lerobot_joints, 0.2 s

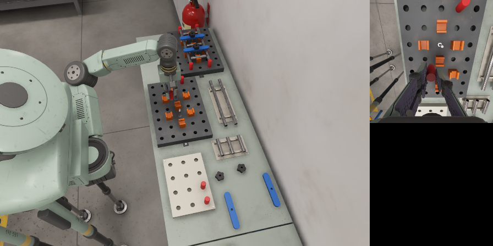R joints -98 110 66 103 64 107 77, 548 287 148, 0 -1 -100, 100 0 0, 18. Torso joints 581. Base. Camera 462 -431 1006, 11 54 -84, 98 -20 0
{"j1.pos": -98.2, "j2.pos": 109.6, "j3.pos": 66.2, "j4.pos": 103.3, "j5.pos": 63.8, "j6.pos": 106.9, "j7.pos": 76.7, "grip.pos": 15, "t1.pos": 581.1, "forward.pos": 0.0, "left.pos": 0.0, "turn_left.pos": 0.0}

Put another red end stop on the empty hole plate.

{"j1.pos": -100.0, "j2.pos": 108.4, "j3.pos": 68.3, "j4.pos": 98.3, "j5.pos": 67.4, "j6.pos": 107.5, "j7.pos": 84.7, "grip.pos": 0, "t1.pos": 581.3, "forward.pos": 0.0, "left.pos": 0.0, "turn_left.pos": 0.0}
